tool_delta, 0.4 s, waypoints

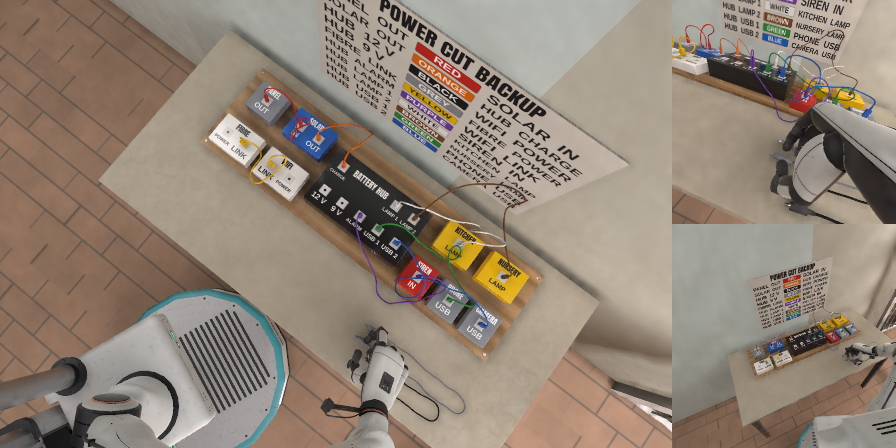R 66 1254 -134, -27 92 28, 61 -6 79, 7, tips 24 46 155, 25 88 157, 9 62 106, -14 57 94, -30 56 84. Base. Camera 1277, 0 99 15, 100 0 0

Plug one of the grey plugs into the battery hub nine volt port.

R492509522500500500501t500500500i499500499m500500500r500500500l500500500 B500500500
